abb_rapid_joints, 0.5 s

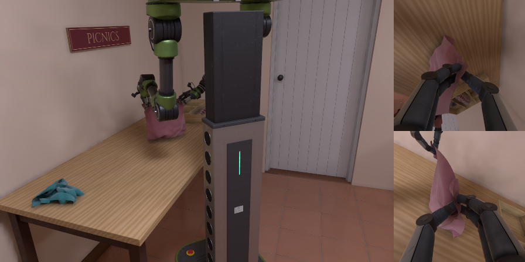R joints -3 17 83 54 -103 1, 623 -10 252, 50 74 -45, 85 -34 39, 0, tips 0 -8 144, 12 3 147, -12 2 147. L joints 1 3 109 -4 -51 -161, 625 220 252, 39 -13 -91, 90 27 34, 0, tips 0 5 146, 12 -4 147, -12 -6 148. Torso joints 788. Base. Camera -1192 591 726, 88 -34 -34, -38 -93 -3
T_ROB_R: MoveAbsJ [-2.5,16.9,82.6,54.4,-103.1,1.2], vmax, fine, tool0;
T_ROB_R: g_MoveTo 0.0;
T_ROB_R: Set_thumb [0.0,-7.7,144.4];
T_ROB_R: Set_index [11.5,3.2,146.6];
T_ROB_R: Set_middle [-11.5,1.7,147.5];
T_ROB_L: MoveAbsJ [1.4,3.4,108.9,-4.0,-50.8,-161.1], vmax, fine, tool0;
T_ROB_L: g_MoveTo 0.0;
T_ROB_L: Set_thumb [0.0,4.9,146.1];
T_ROB_L: Set_index [11.5,-4.1,147.1];
T_ROB_L: Set_middle [-11.5,-5.9,148.1];
Set_torso [787.9];
Set_base [0.0,0.0,0.0];

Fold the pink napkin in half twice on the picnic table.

T_ROB_R: MoveAbsJ [-4.3,8.6,87.1,45.9,-102.1,-7.9], vmax, fine, tool0;
T_ROB_R: Set_thumb [0.0,9.3,135.0];
T_ROB_R: Set_index [11.5,-11.7,138.5];
T_ROB_R: Set_middle [-11.5,-15.5,138.2];
T_ROB_L: MoveAbsJ [1.7,-7.0,110.7,-4.1,-42.5,-161.9], vmax, fine, tool0;
T_ROB_L: Set_thumb [0.0,-17.0,134.1];
T_ROB_L: Set_index [11.5,13.3,139.1];
T_ROB_L: Set_middle [-11.5,13.0,138.3];
Set_base [0.1,-0.1,0.0];
